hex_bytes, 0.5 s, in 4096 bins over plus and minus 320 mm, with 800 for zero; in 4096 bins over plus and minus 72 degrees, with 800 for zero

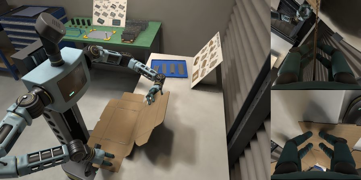R -182 858 425, 46 86 22, -85 35 39, 15, tips 19 -16 131, 19 15 131, -19 16 131, -19 -16 131. L 60 762 722, -29 -1 -96, 74 63 -23, 0, tips 19 6 131, 19 -6 130, -19 -7 130, -19 5 130. Base. Camera 1687, -4 67 74, 100 6 0

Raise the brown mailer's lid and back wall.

800800800800800800AC28008008008008128018008008008008008007FE80B8027FB8057F9FED8018D78988007078E28006EF8F28008E28BF800800800
